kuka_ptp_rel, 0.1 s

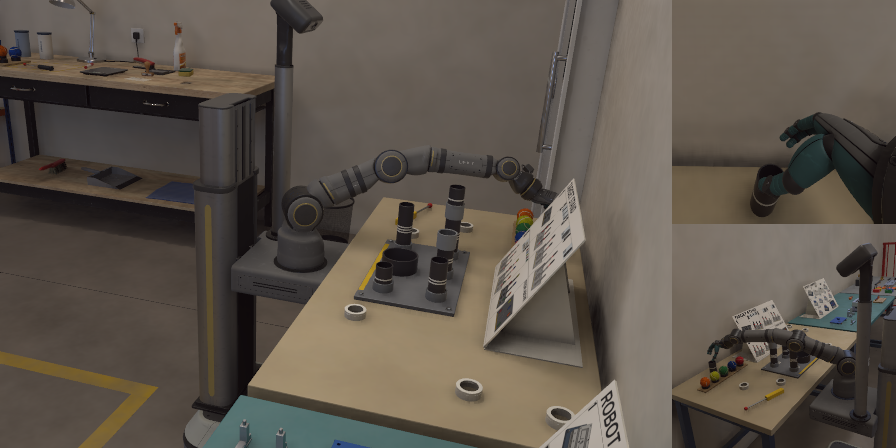R joints -28 56 -22 40 -4 31 65, 745 213 96, 42 37 -83, 85 -49 21, 56, tips 12 5 104, 18 74 106, 3 74 105. Torso joints 355. Base. Camera 594 -1607 701, -25 90 -36, 96 28 5

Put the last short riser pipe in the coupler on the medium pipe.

PTP_REL {A1 -0.30, A2 -0.08, A3 -0.23, A4 1.05, A5 -0.12, A6 -0.86, A7 0.35}
GRIP(56.5)
